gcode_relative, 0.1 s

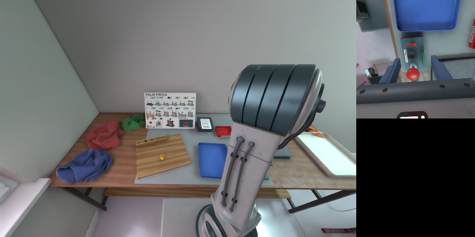R 361 -219 1045, 1 0 -100, 100 -1 1, 62. Base. Head 0 42. Camera 7 150 1554, 74 0 -67, 0 -100 0

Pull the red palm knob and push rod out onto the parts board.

G91 G1 X-4.4 Y-18.9 Z-4.7
